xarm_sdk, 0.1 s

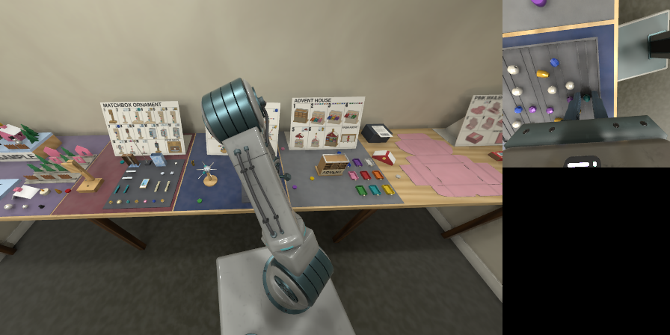R 413 -19 25, 0 0 -100, -98 19 0, 20. Base. Camera 1 134 712, 65 -14 -75, -21 -98 0
arm.set_servo_cartesian([413.3, -19.2, 25.0, 179.8, 0.0, -101.0])
arm.set_gripper_position(158)
base.move(0.0, 0.0, 0.0)

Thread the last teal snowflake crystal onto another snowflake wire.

arm.set_servo_cartesian([413.1, -18.7, 20.5, 179.9, 0.1, -100.9])
base.move(0.2, 0.0, 0.0)
